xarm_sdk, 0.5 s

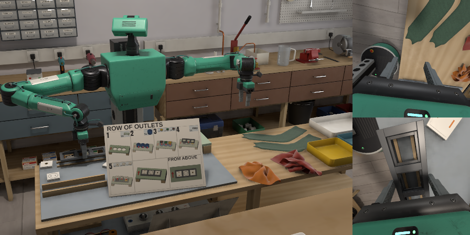R 376 -372 63, 0 -1 -100, 100 -9 1, 80. L 436 500 213, 1 -1 -100, 100 -8 1, 64. Base. Camera 2071 -631 942, -84 37 -39, 41 91 0
right.set_servo_cartesian([376.1, -372.3, 63.3, 179.7, 0.4, 84.9])
right.set_gripper_position(616)
left.set_servo_cartesian([435.7, 499.7, 212.9, 179.6, 0.4, 85.3])
left.set_gripper_position(494)
base.move(0.0, 0.0, 0.0)

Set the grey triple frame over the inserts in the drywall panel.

right.set_servo_cartesian([401.0, -254.5, 102.8, 179.9, 0.3, 85.5])
right.set_gripper_position(540)
left.set_servo_cartesian([436.6, 500.2, 212.2, 179.6, 0.4, 85.3])
